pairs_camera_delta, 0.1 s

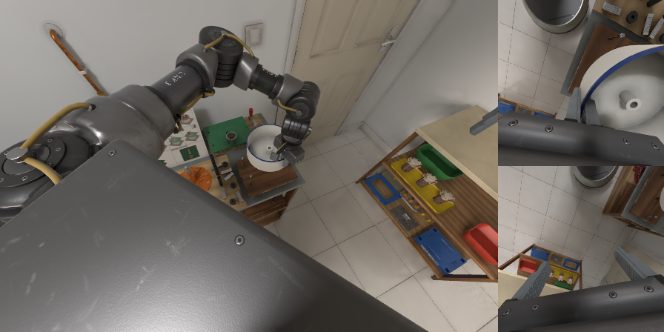R 526 -51 353, 0 51 86, -85 -46 27, 110. L 139 -13 703, 0 51 86, -55 -72 43, 4. Base. Head 32 59. Camera 814, 0 -51 -86

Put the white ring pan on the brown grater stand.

R: position x=+0 y=+0 z=+0 | L: position x=+0 y=+1 z=+4 rotation rx=+1.0 ry=-0.4 rz=+0.3 grip=-4 | base forward=+0 left=+0 turn_left=+0.0 | head pan=-0.1 tilt=+0.0
